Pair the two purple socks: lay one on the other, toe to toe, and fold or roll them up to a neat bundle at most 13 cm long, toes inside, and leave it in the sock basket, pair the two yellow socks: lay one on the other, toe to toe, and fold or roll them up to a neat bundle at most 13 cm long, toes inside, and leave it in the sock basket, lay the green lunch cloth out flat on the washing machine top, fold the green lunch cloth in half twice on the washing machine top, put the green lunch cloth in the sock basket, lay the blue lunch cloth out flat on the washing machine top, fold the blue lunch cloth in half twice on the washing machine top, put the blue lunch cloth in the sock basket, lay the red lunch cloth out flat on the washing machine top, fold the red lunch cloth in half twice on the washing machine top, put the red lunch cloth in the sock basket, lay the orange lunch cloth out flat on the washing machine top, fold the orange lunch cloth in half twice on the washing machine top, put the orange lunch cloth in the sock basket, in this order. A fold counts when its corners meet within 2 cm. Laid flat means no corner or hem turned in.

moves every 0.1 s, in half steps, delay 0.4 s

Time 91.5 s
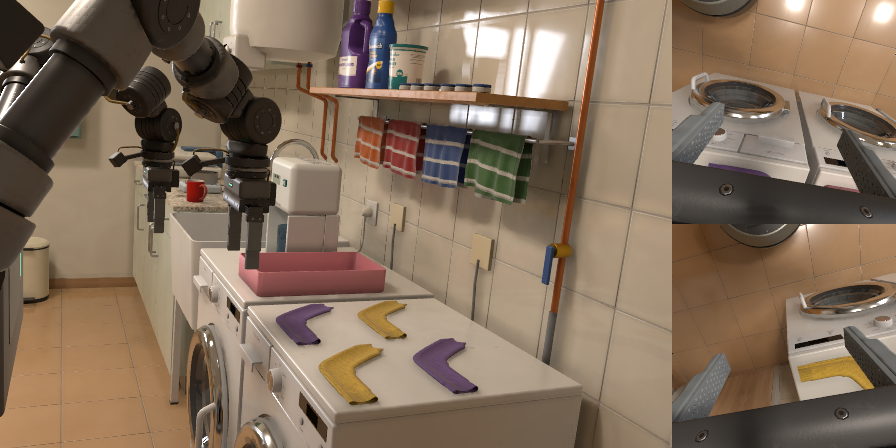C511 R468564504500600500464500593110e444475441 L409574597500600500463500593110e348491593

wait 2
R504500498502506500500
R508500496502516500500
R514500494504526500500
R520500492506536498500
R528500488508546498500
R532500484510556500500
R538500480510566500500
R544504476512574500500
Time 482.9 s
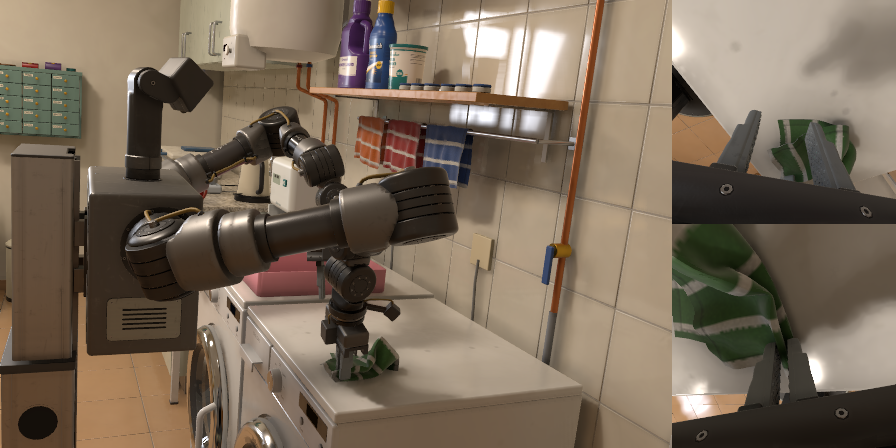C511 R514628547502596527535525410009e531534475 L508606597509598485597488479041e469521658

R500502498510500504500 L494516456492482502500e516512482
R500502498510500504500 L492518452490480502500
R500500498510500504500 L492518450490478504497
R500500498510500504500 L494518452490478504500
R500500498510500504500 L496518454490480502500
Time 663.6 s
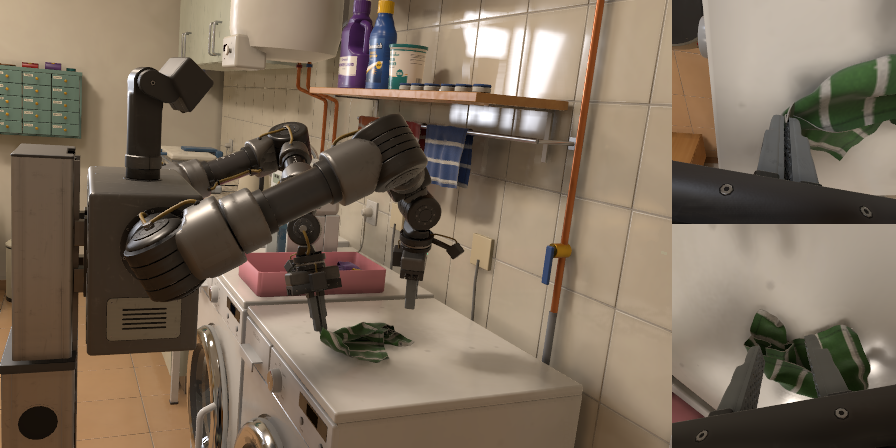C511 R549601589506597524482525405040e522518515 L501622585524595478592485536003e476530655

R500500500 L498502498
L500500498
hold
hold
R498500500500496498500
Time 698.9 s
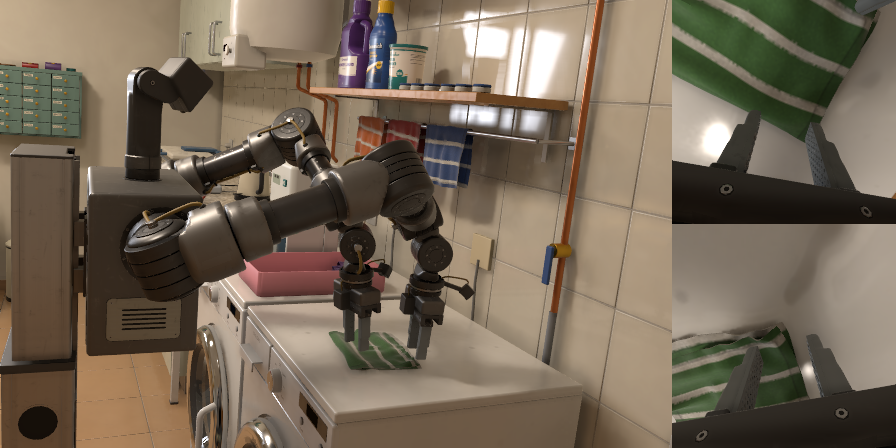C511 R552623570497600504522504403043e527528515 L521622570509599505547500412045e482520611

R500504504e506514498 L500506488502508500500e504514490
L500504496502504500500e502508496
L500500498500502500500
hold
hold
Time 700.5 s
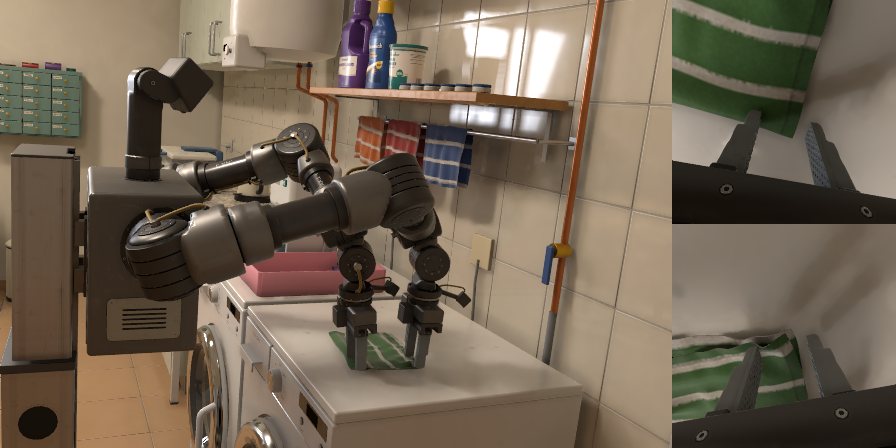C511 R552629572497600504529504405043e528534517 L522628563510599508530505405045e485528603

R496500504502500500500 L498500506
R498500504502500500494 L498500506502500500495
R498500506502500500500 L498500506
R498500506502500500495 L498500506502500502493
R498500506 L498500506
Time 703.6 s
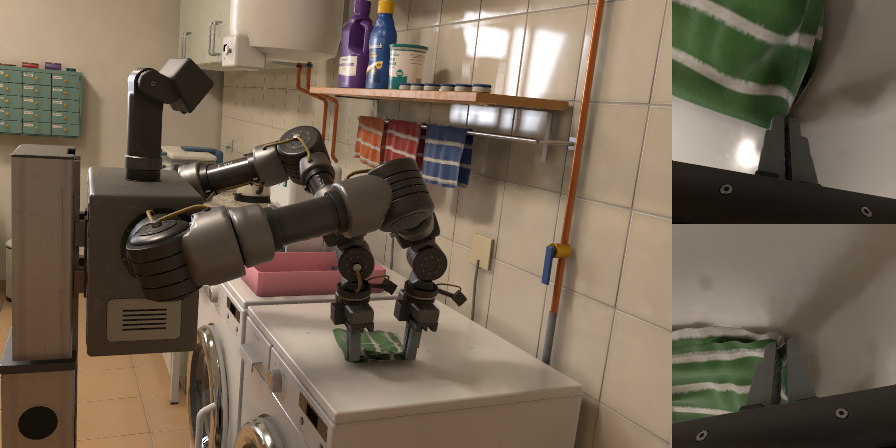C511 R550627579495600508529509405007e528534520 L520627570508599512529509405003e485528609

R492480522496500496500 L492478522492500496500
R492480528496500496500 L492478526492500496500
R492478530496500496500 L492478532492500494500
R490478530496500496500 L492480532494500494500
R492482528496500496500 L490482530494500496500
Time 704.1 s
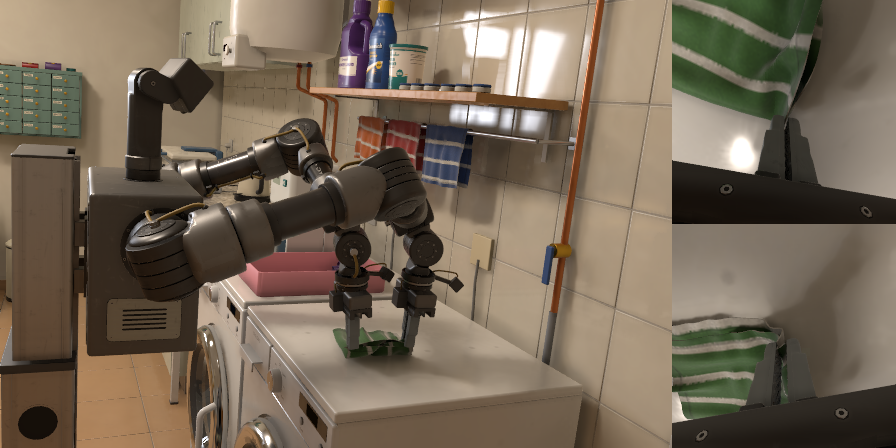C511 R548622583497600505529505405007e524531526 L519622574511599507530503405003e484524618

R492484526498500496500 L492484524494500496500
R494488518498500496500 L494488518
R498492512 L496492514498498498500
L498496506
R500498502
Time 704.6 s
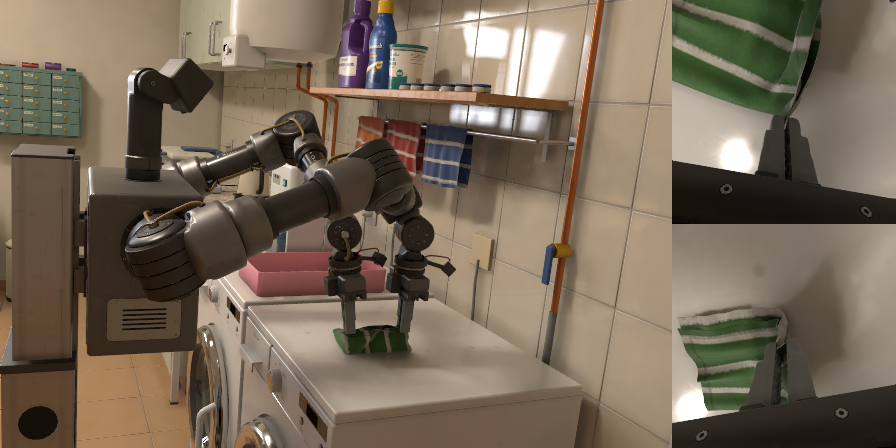C511 R546617590500600501530501405007e519529535 L517617581515599501530496405003e480521631

hold
hold
hold
R500502504 L498500506498502498500
R500502508500502498500 L498500512496502498500
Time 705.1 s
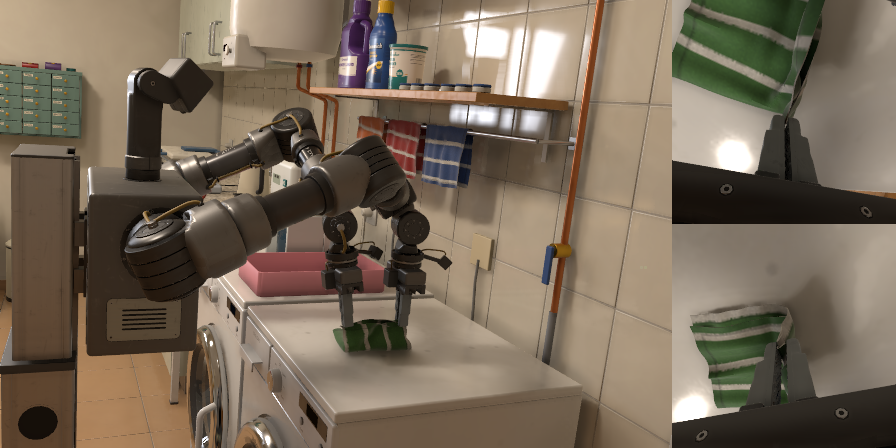C511 R546616592502600501530500404007e517529537 L516616583516599499530494405003e479520633

R498504514 L498502520494502498500
R496506522500504498500 L496502526492504496500
R496508526500506498500 L494504534490506494500e482502554
R496508530500506496500 L494504538490506494500
R496510530500506496500 L494504540490506496500
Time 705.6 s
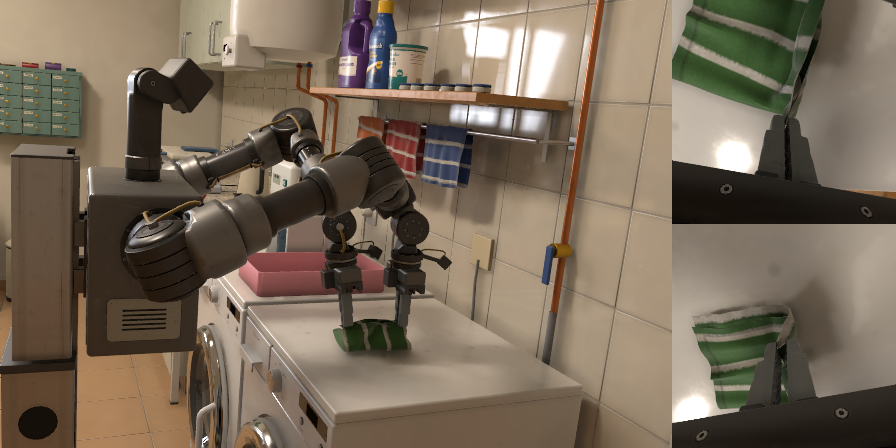C511 R546616594502600501529500404007e517529538 L516616585517598497529492405003e478521637

R496510530500506496500 L494504540488506496500
R496510530502506496500 L494504538488506496500
R496510528502506496500 L496506536490504494500
R496512524502506496500 L496508532492504494500
R498514520500504496500 L496512530492504496500
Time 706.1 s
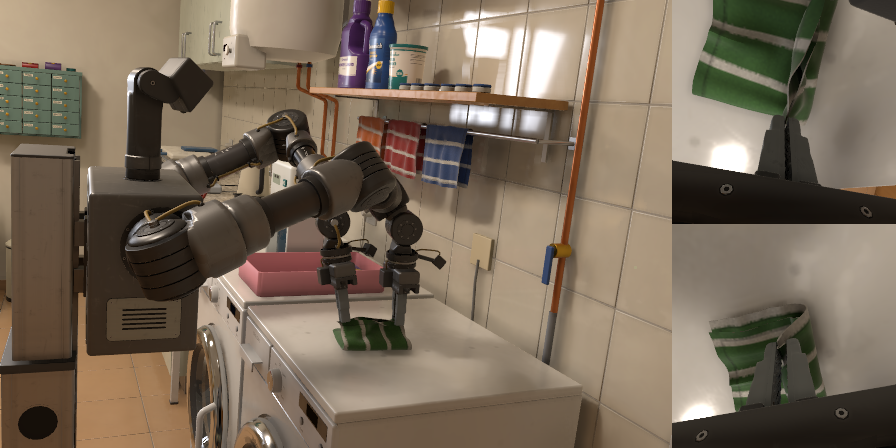C511 R545618600505600500524499403007e514532544 L515617594521597489524484404003e475522649

R498516520500504496500 L496516530492504496500
R498518522502506496500 L496522532492504494500
R496520524502506496500 L496524530490504494500
R498520522502504496500 L496524528492504494500
R498516518500504496500 L498522524492504496500
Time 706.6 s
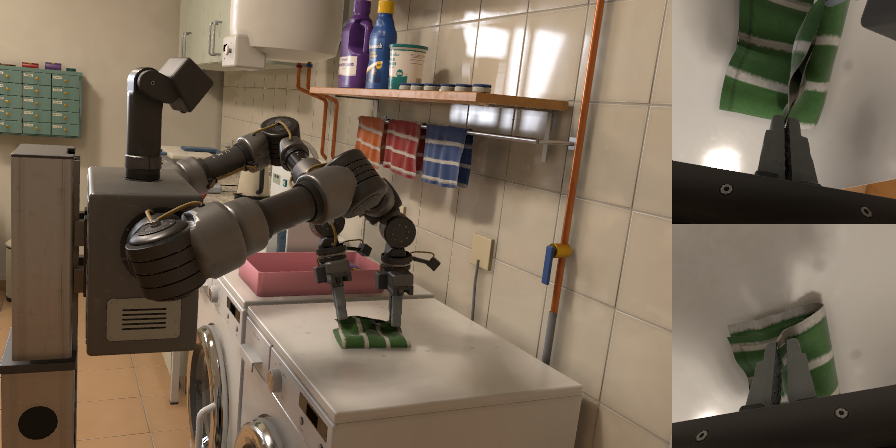C511 R544621606508600501520499402007e511536550 L514619602524595480520475405002e469527663

R498514514500504496500 L498520522494502496500
R498512512 L498516516496502498500
R500508506 L498510510498502498500
R500502502 L500506504
hold
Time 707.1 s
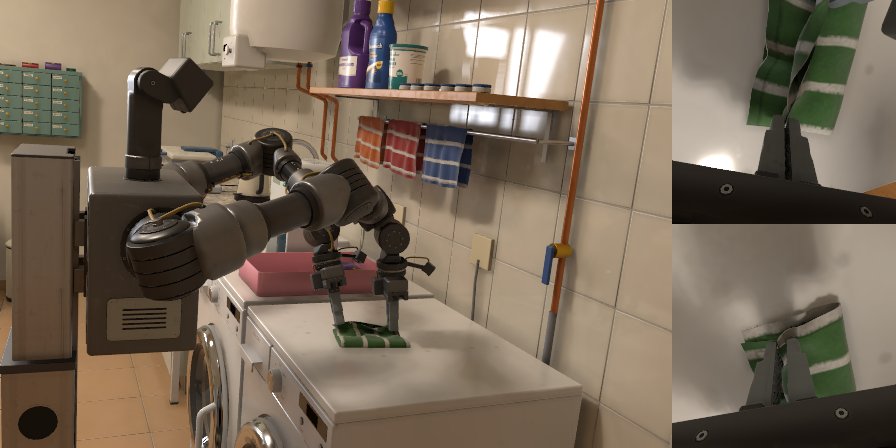C511 R544626612511599501515500401007e508541555 L513625610527592472515467407002e463534675

hold
hold
R500502502504502500500 L500500500
R500502504506502500500 L500502502
R502504502510500502500 L500504504502500500500
R502506504512500502500 L502506504
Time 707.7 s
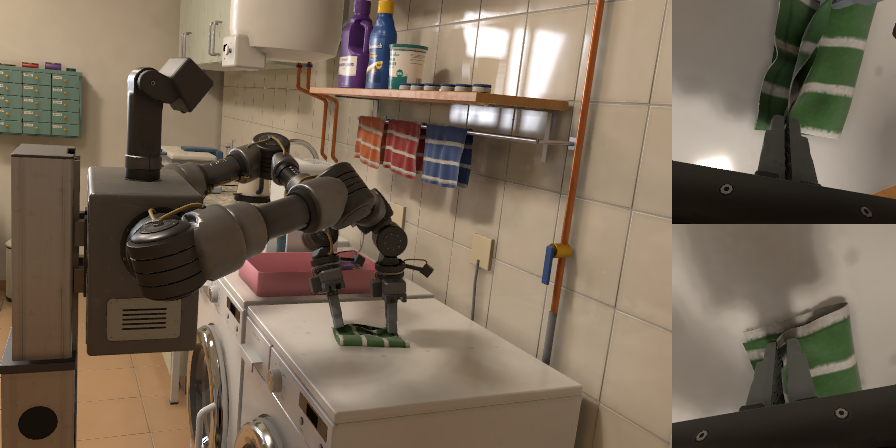C511 R544627613512599501515500401007e507543557 L513627611528591471514466407003e461538678

R504506504514500502500 L502506504504500500500
R502504506514500502504 L500506506506500502510
R500500506512500502500 L500502508506500502508
R498498506510500502514 L500498508506500502518
R498496506508500502500 L498494506508500500500
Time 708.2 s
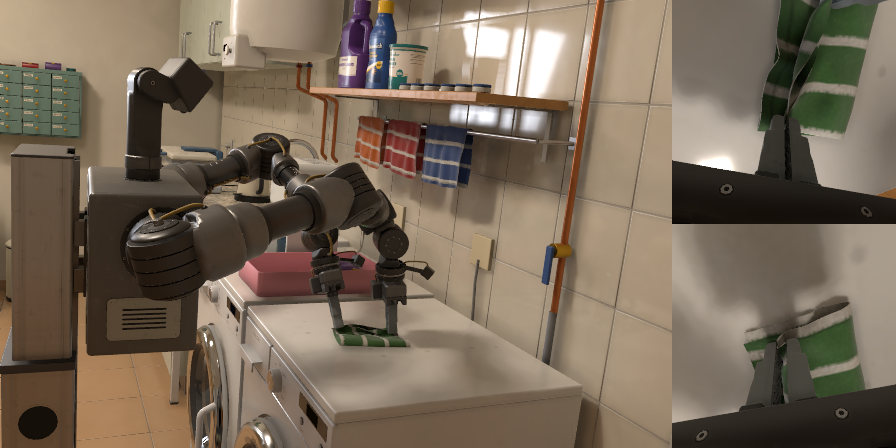C511 R544628614511599509514507401008e512543552 L513628612528592472514467407003e461538678

R500496506508500502512 L498494506508500500519e506478484
L498494504506500500500e506482484
R500498502504500500500 L500496504504500502500
R500498502
R500498502502500500500 L500500502502500500500
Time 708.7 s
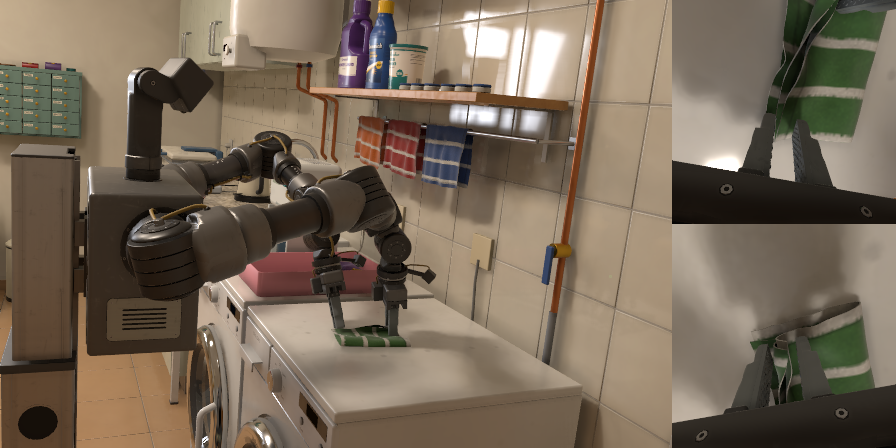C511 R544628616510598518514516402031e516542546 L513628614528593477514473405027e463535675

hold
hold
hold
R500500502502500500500 L498502502506500502500
R500500506504500500500 L498504504514500504500
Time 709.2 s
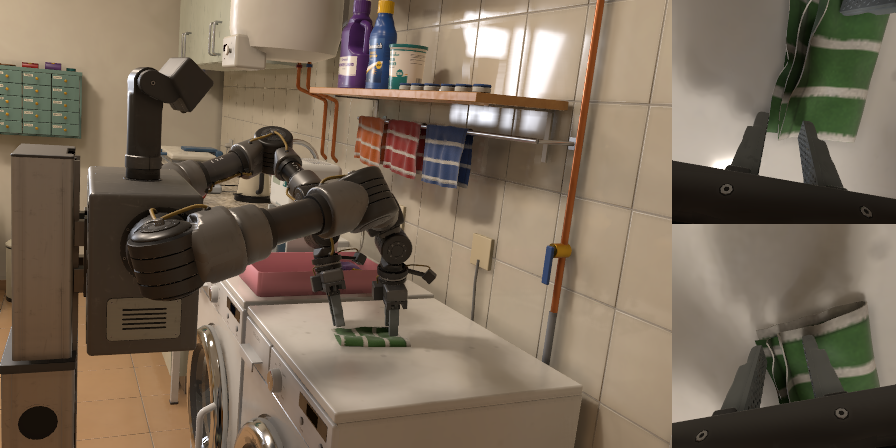C511 R544628616509597520514519403036e517542545 L513627615527594480514476404030e463533674

R500498510508500502500 L500504504522500506500
R498496512512500502500 L500504506526500508500
R498496514512500502500 L500504506526500508500
R498496514512500502500 L500504506522500508500
R498498514510500502500 L500502506516500504500
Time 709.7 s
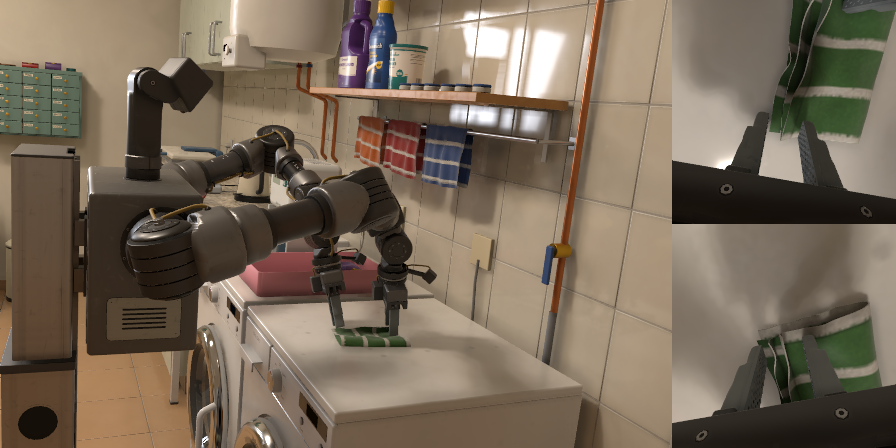C511 R544628617509597522514521403036e518543544 L513628615525596486514482403030e466531669

R498498514508500500500 L500500508512500502500
R498498514508500500500 L498500508508500502500
R498498514508500502500 L498500508506500502500
R498498512508500502500 L500500510506500500500
R498498512508500500500 L500498510506500500500
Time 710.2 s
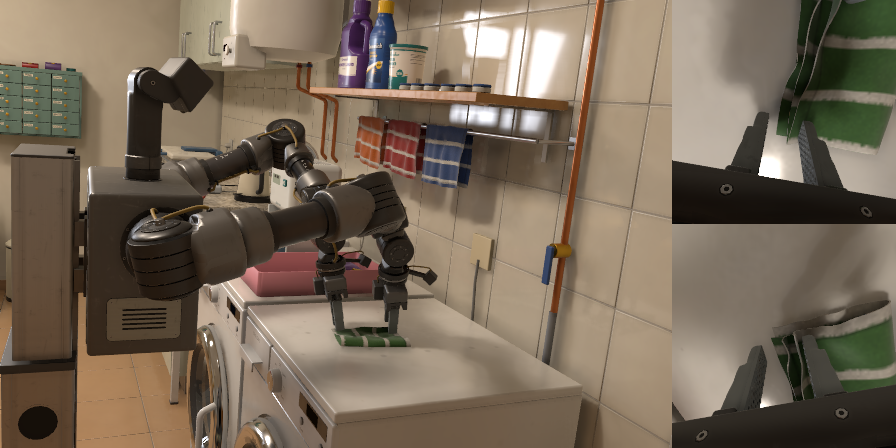C511 R544627621508595531514530406036e520544541 L513628617520598504515501401030e472527658

R498498512506500500500 L498498512
R498500512506500502500 L496498512504500500500
R496500512506500502500 L496500514
R498500508 L498500514
R500498506504500500500 L498500512502500502500
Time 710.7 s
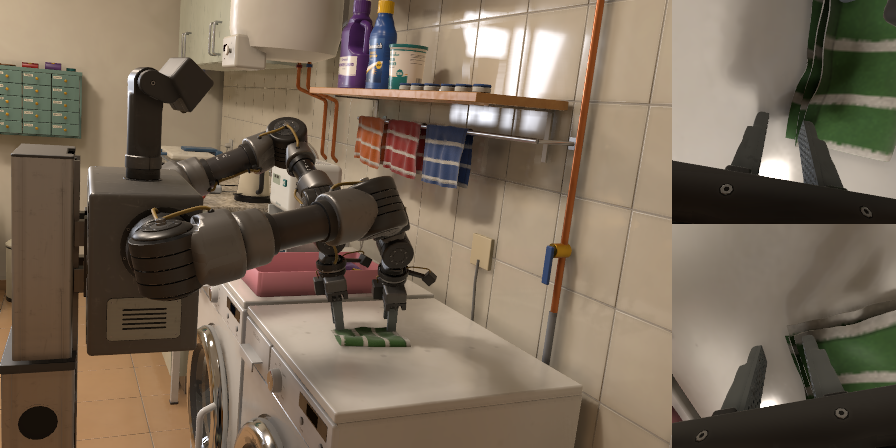C511 R543626624507592538513537408036e522545540 L513628619519598509515506401030e473527657

R500498504 L496498512
R498494502 L494494512500500500500
R498486500 L492490514496500498503
R498478500500502500500 L492482514492498498500
R500474500500504502500 L492476516490496498504
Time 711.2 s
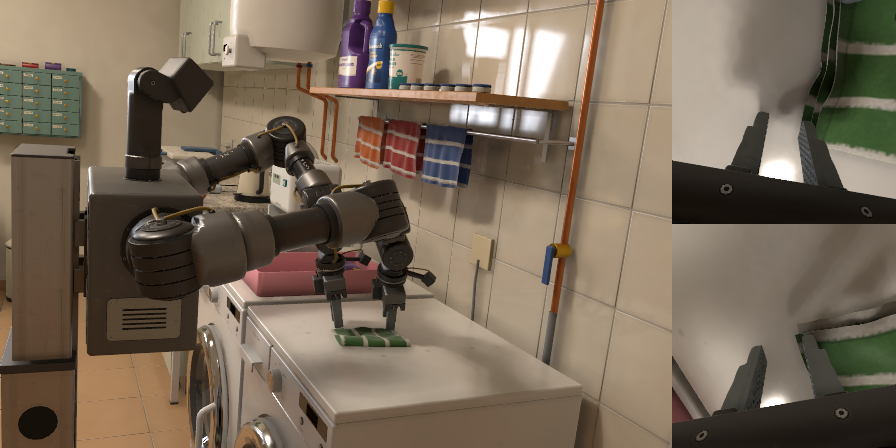C511 R543626626506591541513540409036e522547539 L512628623519598511515508401030e472526658

R500474500 L494474512490496498500
R500474498500504502500 L496478506490496498500
R500478496500506502500 L498480502490494500500
R500482492500506504500 L502482500490490500500e484490512
R502484488502508504500 L504482500492488502500
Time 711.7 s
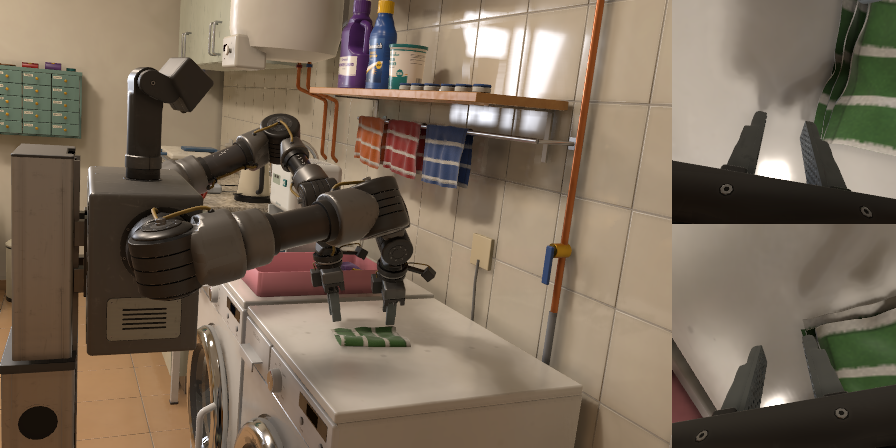C511 R543622626506591541511541409036e522544539 L510624626520598506517503401034e466524666

R502484486502508504500 L506484502494486502503
R502490488500506504500 L504490500496490502500
hold
R500500500
hold
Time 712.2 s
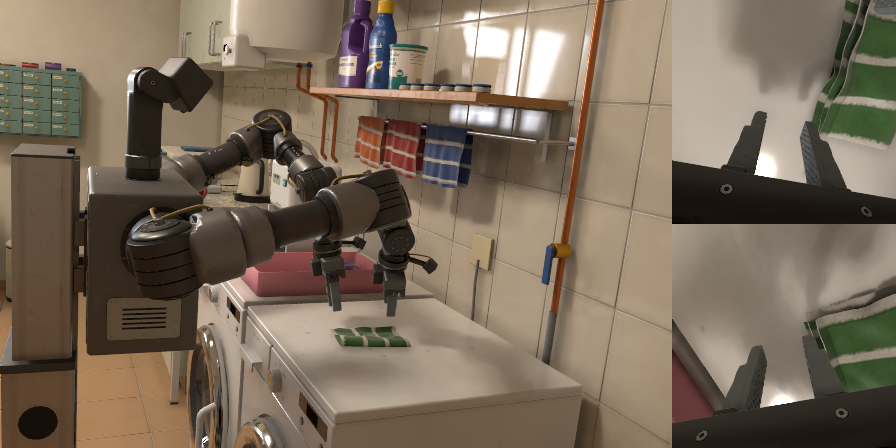C511 R543617625506591542506541409036e522541537 L510620627520598500523496403034e462523668

hold
hold
hold
hold
R502494488500506502500 L502494500496490500500
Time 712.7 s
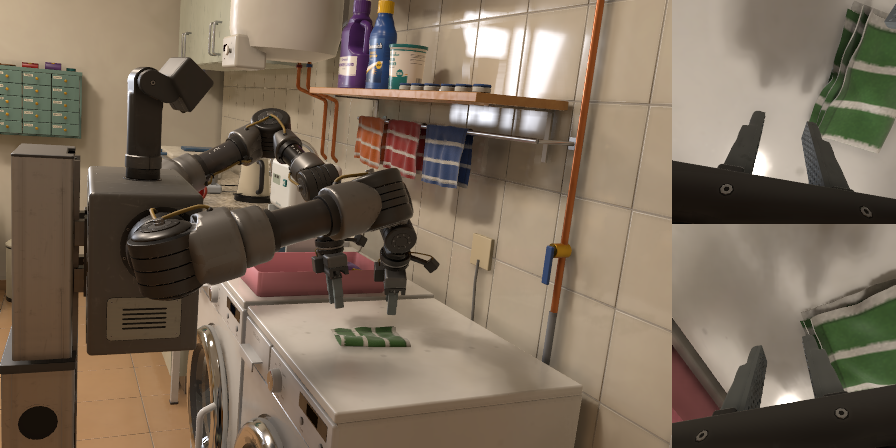C511 R543616624506591541503541409036e523541536 L511619627519598499527494404037e462522669

R504488476500510506500 L506486502492480500500
R506482468500514508500 L510482504490474502500
R504484466500516510500 L512482504492472504503
R504484462500518510500 L514482504492470504500
R506486458500518510500 L516482504492468504500
R508486454500518510500 L514484504490466504500
R506486452500518512500 L514484506490466504500
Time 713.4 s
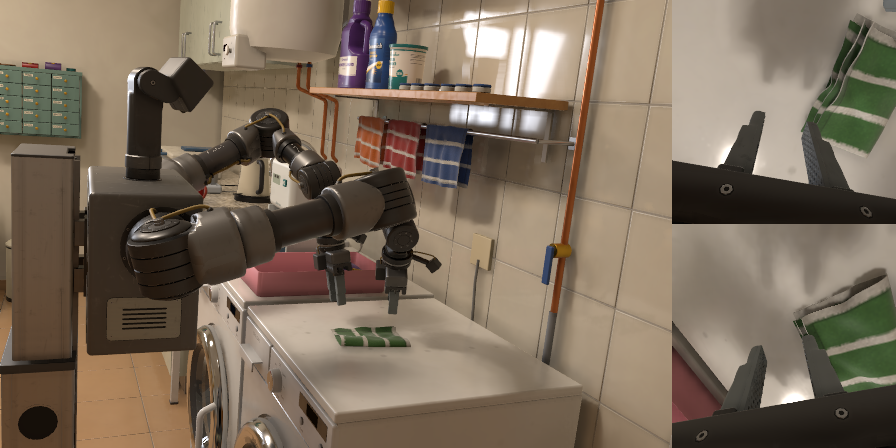C511 R544614619505591541495541409036e525539530 L512616628518598497540490409037e461522670

R506486452500520512500 L516484506492464504500
R506486450500520512500 L516486506492462506503
R508488450500520512500 L518486506492462506500e504498494
R508488448500520512503 L518486506490464506500e502496494
R508488450500520512500 L518486506492464504500
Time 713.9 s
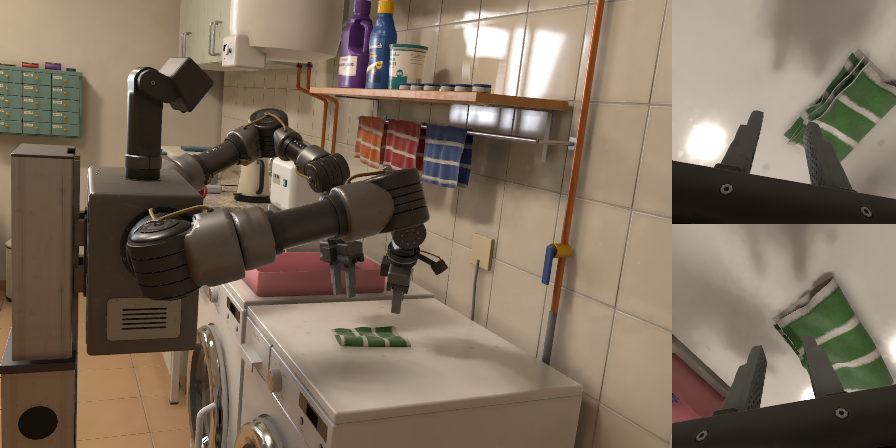C511 R545610608503591541476540412036e529538518 L516612629516599494565485425040e461523670

R508488450500520512500 L516486506492464506500
R506490452498518512500e506494456 L516486506492464506500
R506492454498518512500e504492458 L516488506492466506503
R508492456500518510500 L516490504494466504500
R506490456500516510500 L514490506494468504500
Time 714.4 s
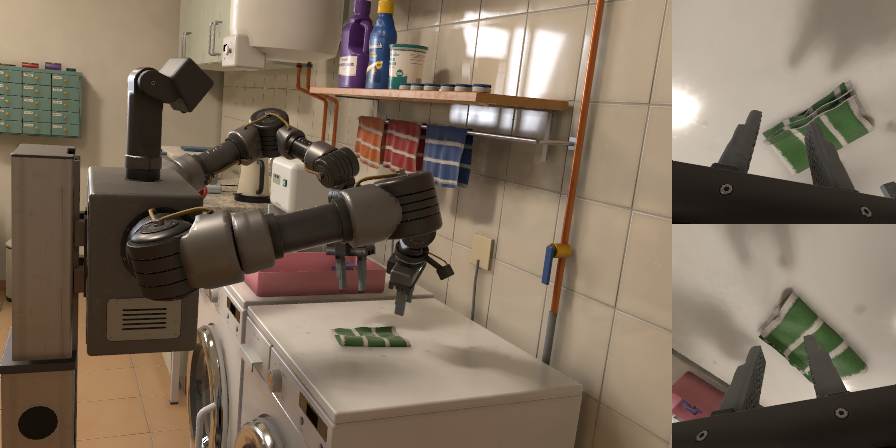C511 R547607595502591541457537418039e533538506 L521608630514599492586484452043e461522669

R506490458500514508500 L514490506494470504500
R506492462500514508500 L512490504494474504500
R504494468500514508500 L510492504494476504500
R504494472500512508500 L510494504496480504503
R504496476500508506500 L508496504496484502500
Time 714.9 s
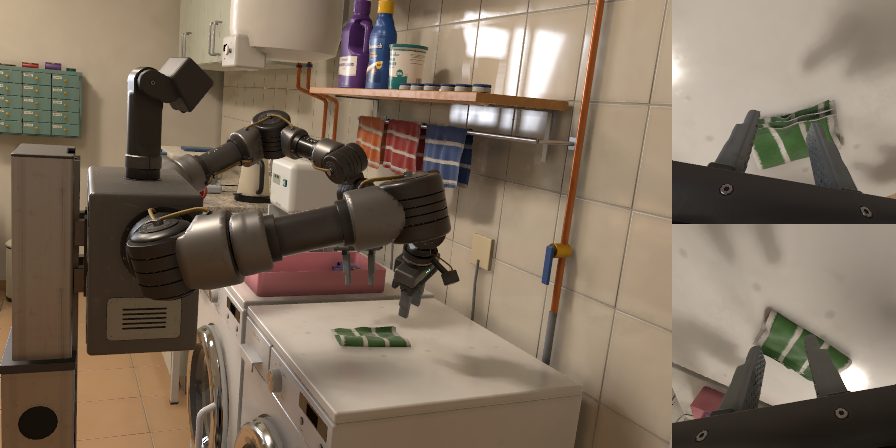C511 R549605584499591540441532426039e533537495 L525606632512599489597486480046e463524669

R504496480500506504500 L508496502498486502504
R502498486500504502500 L504496502498490502500
R500498492500504502500 L502498500500494500500
L500500500500496500500
L500500500
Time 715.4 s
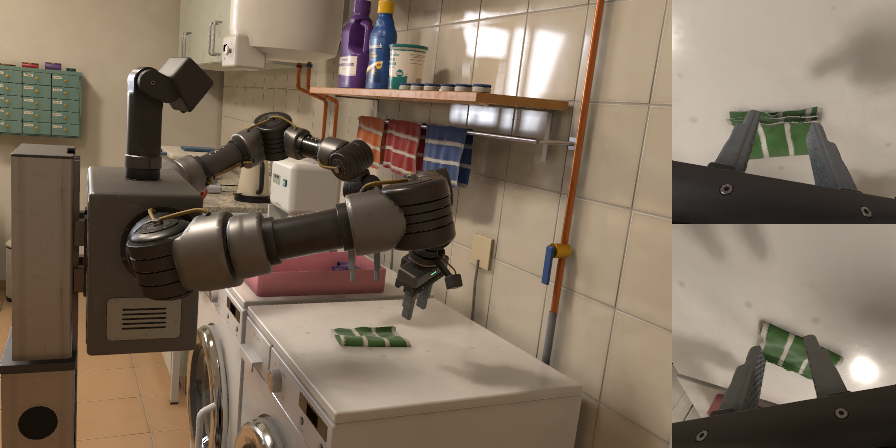C511 R550603577498591541433529432039e534538489 L527604633511599487599489498049e464524668

hold
hold
L500500500500504500500
L502500498500506500500
L504502496500508500500
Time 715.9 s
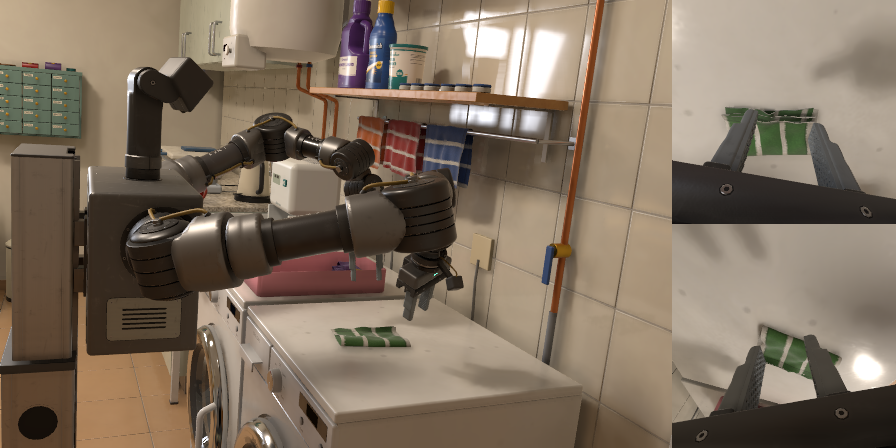C511 R550603575498591541430528434039e534538487 L528604633511599487599489504050e464525668

L504504494502512498500
L506506492502518498500
L508506492502522498500
L510508490502526500500
L510510488502528500500
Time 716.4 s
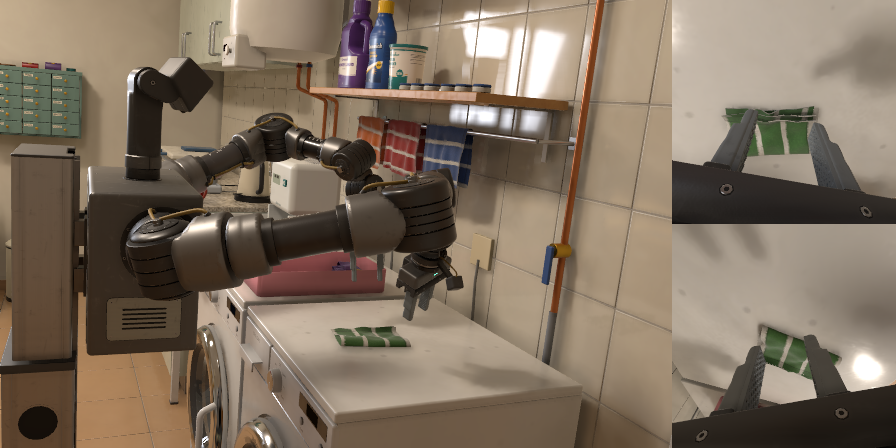C511 R550603575498591541430528434039e534538487 L528604632510599487599489498050e465525667

L510512486502532498500
L512512488502532498500
L512512486504536498500
L514512486504538498500
L514514484504538498500e516498472
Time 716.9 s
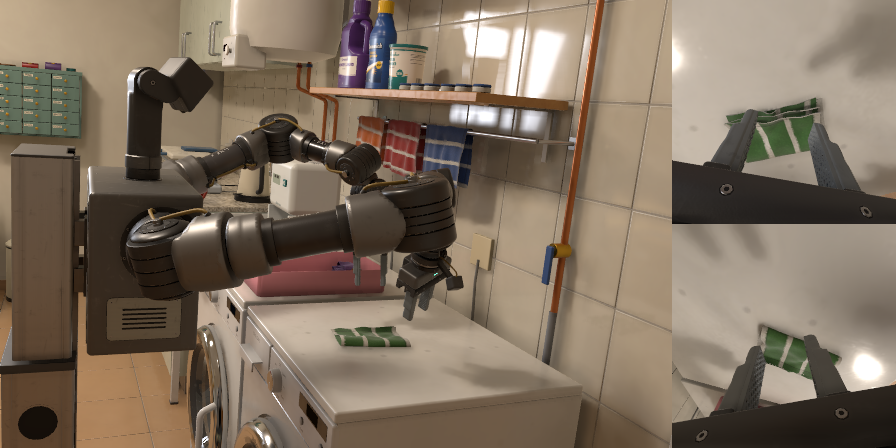C511 R550603575498591541430528434039e534538487 L531606630508599486596488475050e468525663

L514514484502538498500e514496472
L514516484502540496500
L514516486504542496500
L514516484504542498500
L516516484504540498500
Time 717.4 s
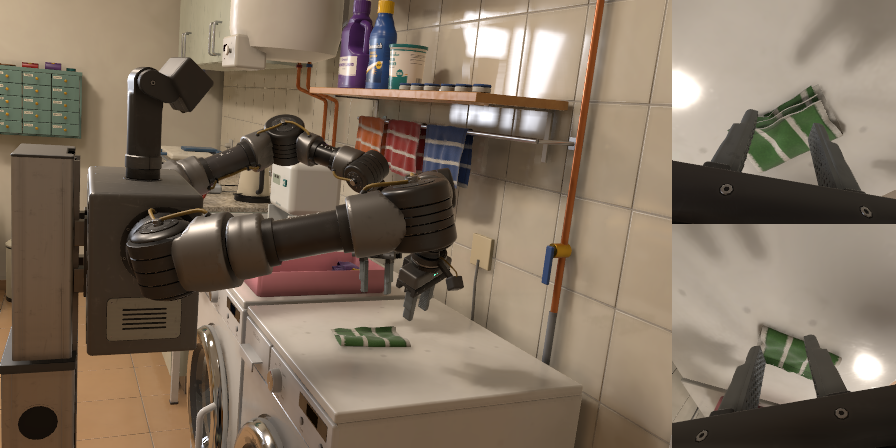C511 R550603575498591541430528434039e534538487 L534610626505599487584488448050e472525658

L514516484504538498500
L514518486504538498500
L512518488504536498500
L514518488502534498500
L512518486502532498500
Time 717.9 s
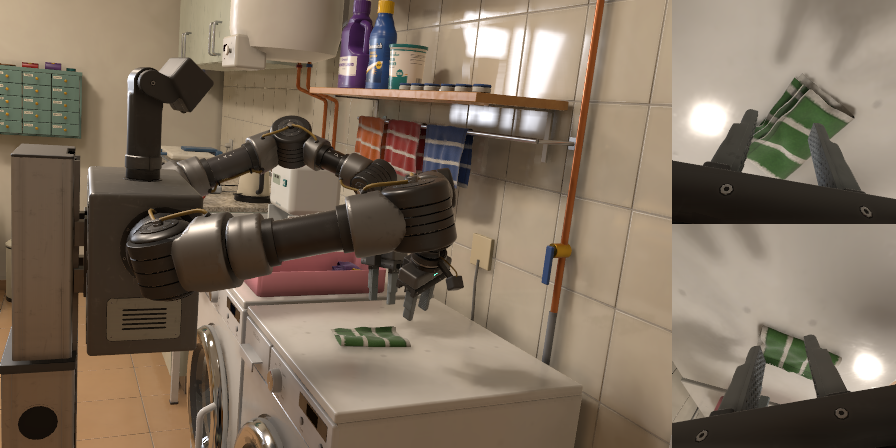C511 R550603575498591541430528434039e534538487 L538614622503599488557489419050e477526648

L510516488502530498500e514518482
L510516490502528498500e514524488
L510516492502524498500
L506516492502520498500
L504516494502516498500
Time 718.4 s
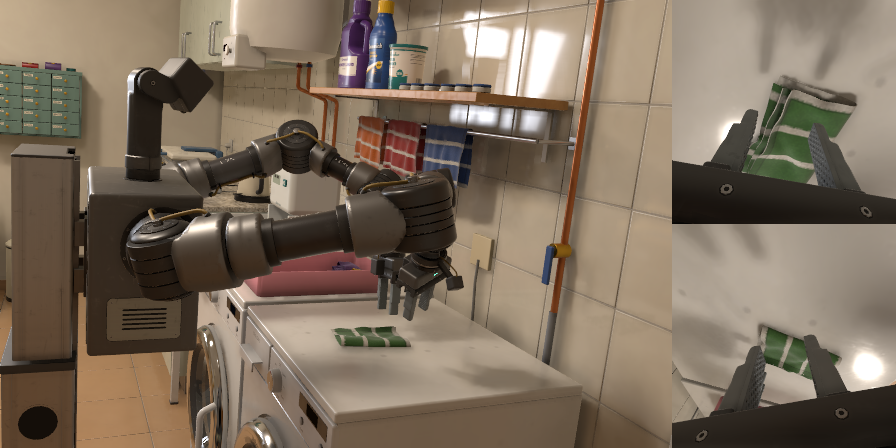C511 R550603575498591541430528434039e534538487 L541618619501600490533490406050e480528642

L504514496502510498500
L504514498502506500500
L502514498e504518502
L500516498500502500500e506522506
L500516500
